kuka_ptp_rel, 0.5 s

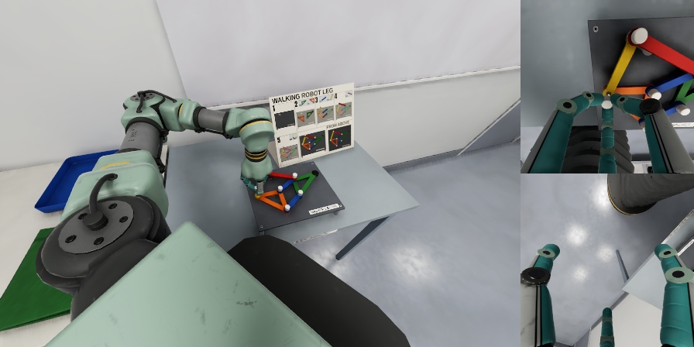R joints 116 59 -82 114 -122 144 128, 385 -304 348, 0 0 -100, 56 83 0, 142, tips 0 -82 147, 71 41 147, -71 41 147. L joints 82 62 -86 133 -131 110 27, 361 271 112, 0 0 -100, 99 -15 0, 11, tips 0 14 146, 12 -7 146, -11 -6 146. Torso joints 351. Base. Head 37 48. Camera 88 47 584, 52 40 -75, 61 -79 0

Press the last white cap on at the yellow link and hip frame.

R: PTP_REL {A1 -0.02, A2 0.01, A3 -0.03, A4 -0.05, A5 -0.02, A6 -0.02, A7 -0.05}
L: PTP_REL {A1 -0.17, A2 -0.17, A3 -0.11, A4 -0.22, A5 -0.16, A6 -0.16, A7 0.04}
L: GRIP(0.0)
L: SET_middle({middle_x -0.1, middle_y -1.2, middle_z 0.9})
